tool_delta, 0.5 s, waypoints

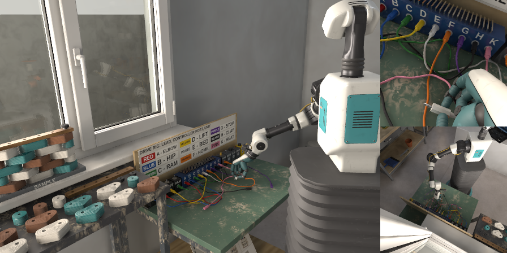R 217 754 1443, -12 93 -34, -69 16 70, 0, tips 18 35 106, 19 56 108, 6 43 65, -10 40 58, -21 41 52. Base. Camera 783, -1 30 95, 100 4 0

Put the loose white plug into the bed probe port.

R447519470502513567501t501510495i502490494m500501498r499501499l500500499 B500500500
